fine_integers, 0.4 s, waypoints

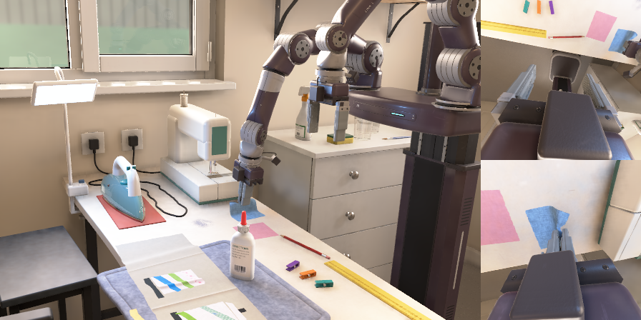R 498 -182 42, 2 -16 -99, 10 -98 16, 7. L 443 118 314, 0 0 -100, 0 -100 0, 94. Camera 1174 1020 551, -46 -85 -27, -88 47 3
49786,-18194,4243,29751,1457,162,727,44309,11779,31427,-31402,8,32,9400

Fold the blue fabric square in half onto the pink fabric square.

49559,-14136,3042,27324,1352,322,724,44308,11774,31443,-31405,6,16,9400
